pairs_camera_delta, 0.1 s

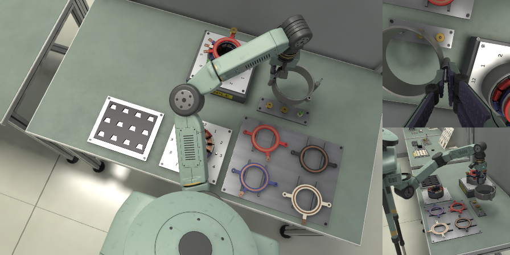R 293 -190 1134, 1 30 95, -99 -15 6, 5. Base. Camera 1193, 0 -31 -95

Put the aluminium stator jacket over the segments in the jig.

position x=-42 y=+37 z=-13 rotation rx=-0.9 ry=+0.9 rz=+1.0 grip=-5
